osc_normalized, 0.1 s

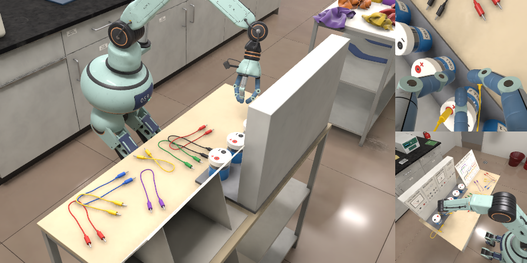R 546 -72 139, 7 -45 -89, -9 88 -46, 20, tips 0 -18 147, 16 9 146, -16 9 146. Base. Camera 1004 -1303 984, -37 70 -61, 88 48 2

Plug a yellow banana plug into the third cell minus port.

[-0.019, 0.008, -0.039, -0.049, 0.026, 0.075, 0.70, 0.000, 0.000, 0.000, 0.000, 0.000, 0.000, 0.000, 0.000, 0.000, 0.000, 0.000, 0.000]
